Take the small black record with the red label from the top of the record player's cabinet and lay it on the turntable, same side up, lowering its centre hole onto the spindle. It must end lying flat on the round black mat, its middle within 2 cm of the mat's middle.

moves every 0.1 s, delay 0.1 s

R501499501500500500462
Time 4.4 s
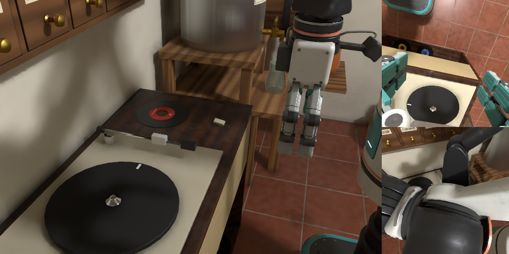C532 R542581372500600500469500405120e618449426

R499500504
R496501509500499501500
R491505519500498502500
R485509530500498502500
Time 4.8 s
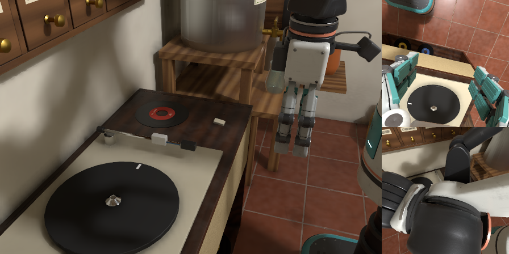C532 R539583377499600500471500404081e616449427

R479512537500497502500
R476513542501497503500
R476514544501497503500
R476514544501496503500
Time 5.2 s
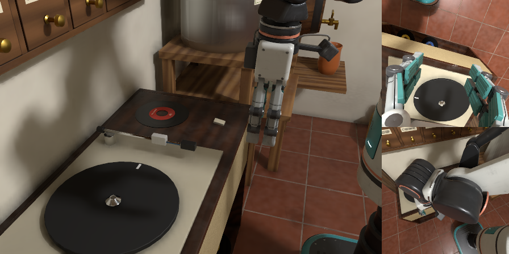C532 R529589394496600500475499403082e610451430

R475514544501496504500
R475514544501497504500
R476513544501497503500
R476513543502496503500
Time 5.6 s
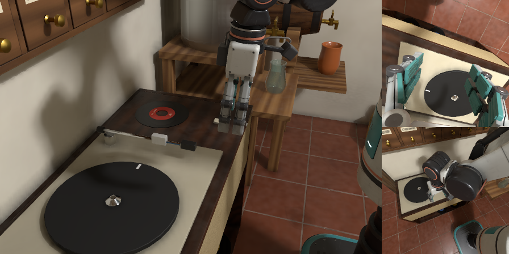C532 R518596414491600500481498402082e601454435

R475514543502496504500
R475514544501497504500
R475514544501497503500
R475514544501497503500
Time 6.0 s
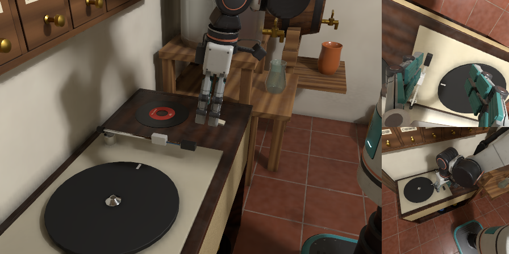C532 R506603433487599500486498401082e591459441

R476514543501497504500
R476514543501496504500
R476513543501496503500
R475514544501497503500
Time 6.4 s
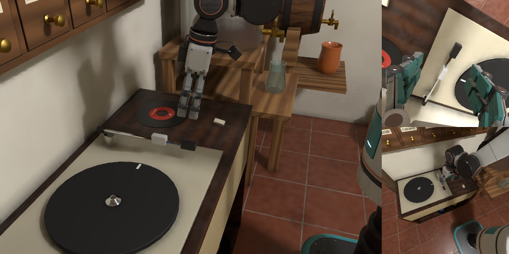C532 R495610452482598500492498400082e582465449

R475514544501497503500
R475514543501497503500
R475513543501497504500
R476514543501497504500
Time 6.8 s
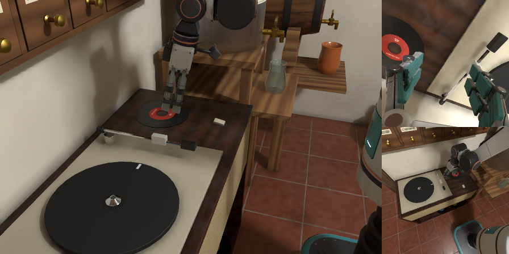C532 R483617471478597499497499400082e574474459

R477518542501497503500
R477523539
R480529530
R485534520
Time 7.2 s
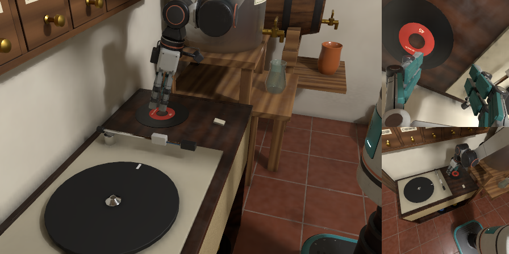C532 R473628488476597499500499400082e565486468

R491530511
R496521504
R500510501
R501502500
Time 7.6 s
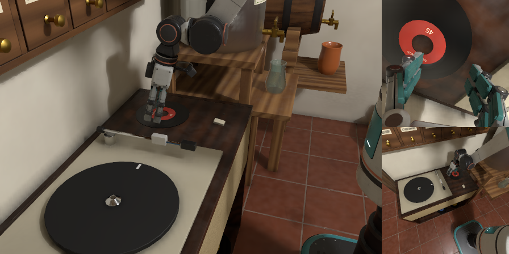C532 R470639491475597500500500400082e560495471

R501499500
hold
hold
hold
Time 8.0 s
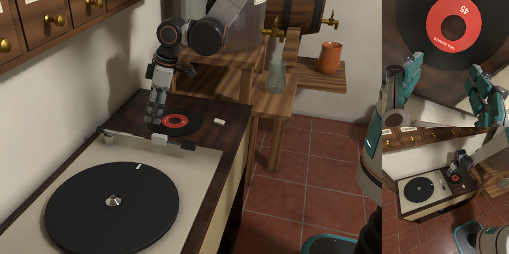C532 R470639491475597500500500400082e560495471

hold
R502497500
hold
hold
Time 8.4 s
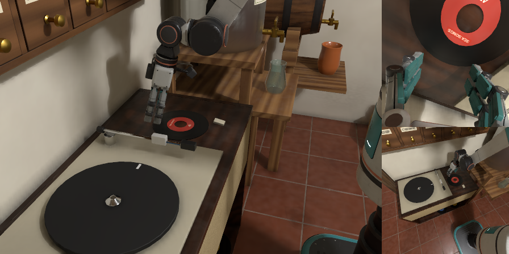C532 R471639490475597500500500400082e560495471

R501498501
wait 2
R503499499500498500500
R506499496500495500500
R511498493500491500500
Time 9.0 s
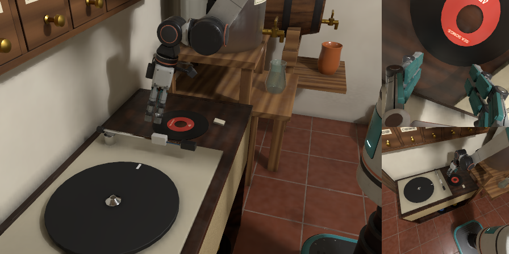C532 R471639490475597499502500400082e560494471

R514498491500488500500
R516499490500486500500
R518499489500485500500
R518499489500485500500
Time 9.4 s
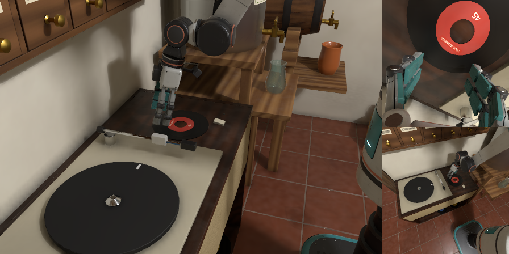C532 R477639486476597495521500402082e562492470

R518499488499485500500
R518499488499484500500
R518499489500484500500
R518498489500485500500
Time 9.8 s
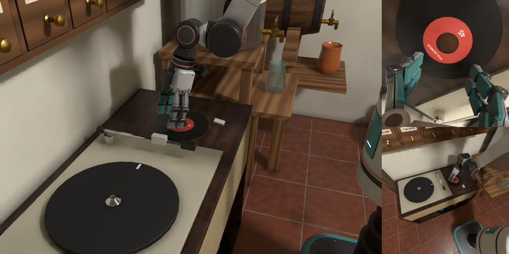C532 R485639480477597489544500410082e563490470

R518498489500486500500
R517499489500490500500
R515499490
R510499493500499499500
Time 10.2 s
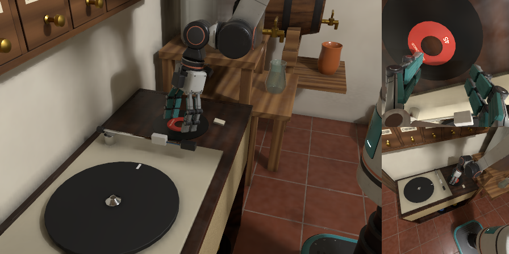C532 R492639475479597486559501419082e564487469

R507499497
R504499499
hold
hold
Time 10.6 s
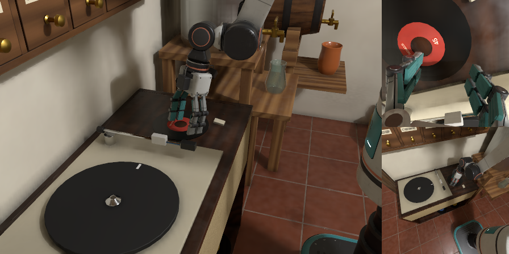C532 R494639474480597486559500420082e565487468

hold
R501503500
R502508500499499500500
R502510501
R501509501500500501479
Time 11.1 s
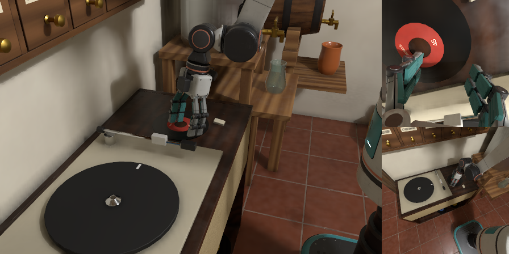C532 R495642474481597485560499420082e563490469

R501504500
hold
R501498501
hold
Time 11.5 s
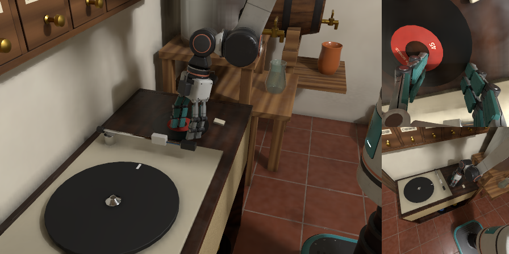C532 R495643474480597485560500420063e562491469

hold
R500500501500499500496
hold
hold
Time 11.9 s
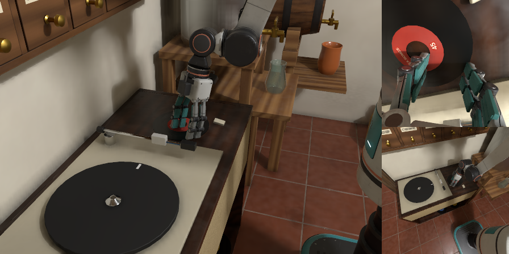C532 R495643474480597485560500420063e562491469

R500496500
R501490500
R502482500
R502474500
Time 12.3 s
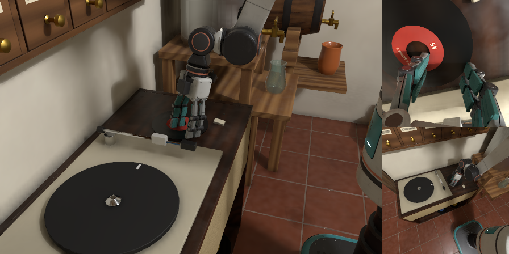C532 R495641474480597485561500420063e564487469

R501466500
R499462497
R494464484
R489471469
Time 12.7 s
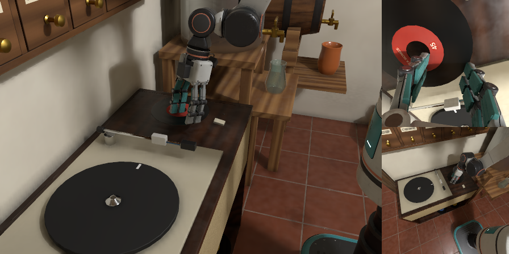C532 R494626472481597485560500420063e572476465

R485484458
R484494454
R483498453
R483498453
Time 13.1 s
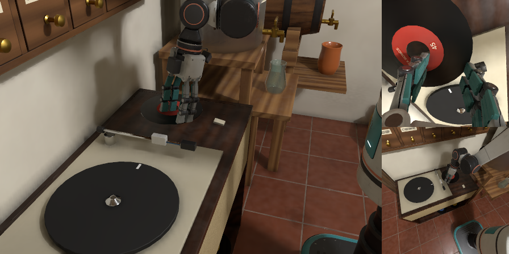C532 R487621454481597485560500420063e572475454

R483498453
R484498453
R484498453
R484498453
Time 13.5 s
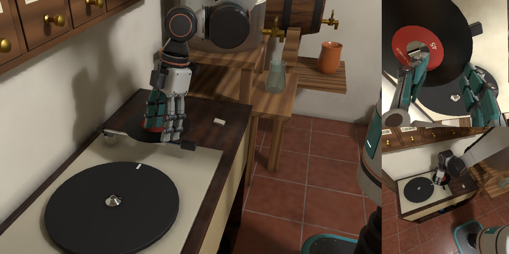C532 R479620432481597485560500420063e569478443

R483498453
R483499453
R484498453
R484498454
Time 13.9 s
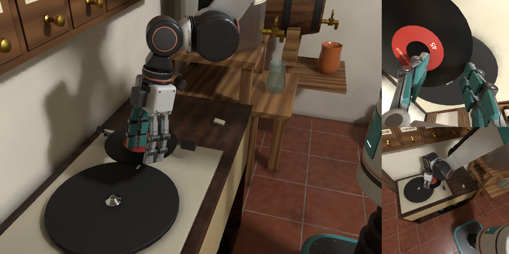C532 R471621411481597485560500420063e566483433

R484498454
R484499454
R486505459
R488513467
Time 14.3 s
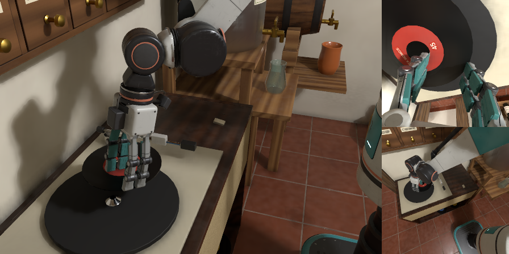C532 R463621390481597485560500420063e563490423

R493518480
R498519492
R500515499
R501509500
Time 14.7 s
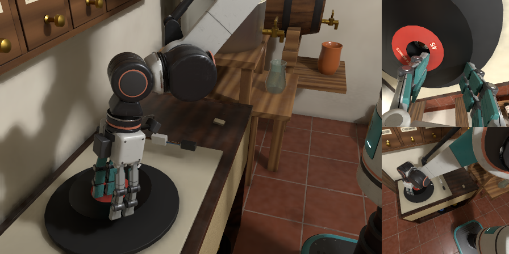C532 R460630383480597485560500420063e560498420

hold
hold
hold
hold
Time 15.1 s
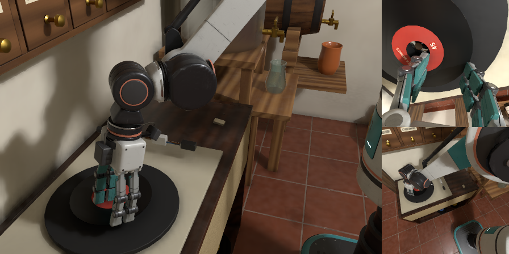C532 R460632383480597485561500420063e559498419

hold
hold
R501498502
hold
R501498501
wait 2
R502502501
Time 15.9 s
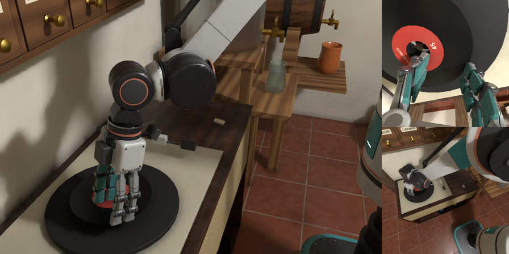C532 R460632383480597485560500420063e559498420

R504505501
R503506501
R502506501
hold
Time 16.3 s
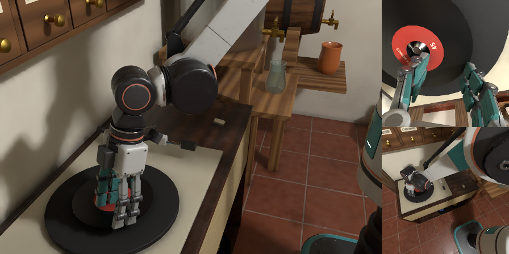C532 R461635383480597485560500420063e558500419

hold
R501498500
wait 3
R502498501500501500514
R502498501500501500506
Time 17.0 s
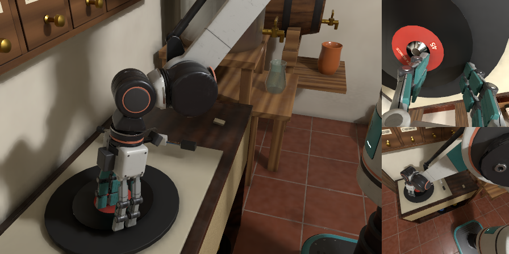C532 R461635383480597485560500420063e558500419

R501493501
R501486501500500500540
R505476500500500500540
R509467498500500501540
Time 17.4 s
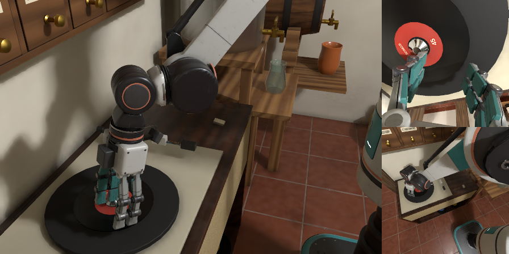C532 R461632383480597485560500420069e560496420

R514465496500499501540
R517468496500499500540
R513476497
R508485498
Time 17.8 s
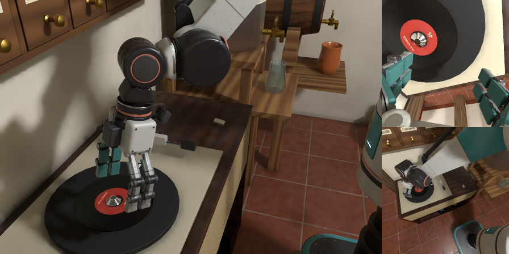C532 R467618381480597485560500420112e567485420

R504493499
hold
R501498501
hold
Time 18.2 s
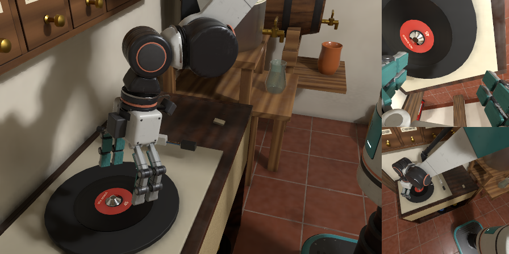C532 R468615381480597485560500420120e568484420

hold
hold
hold
hold
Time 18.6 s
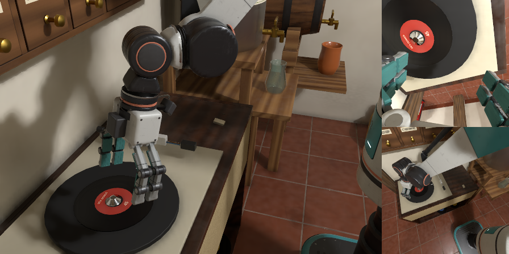C532 R468615381480597485560500420120e568484420

hold
hold
hold
hold
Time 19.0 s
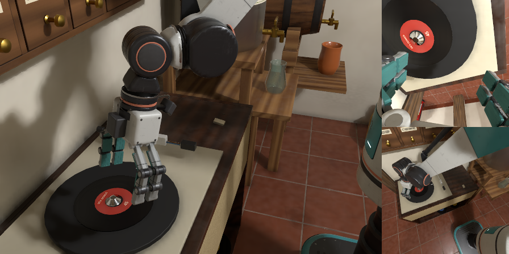C532 R468615381480597485560500420120e568484420

done
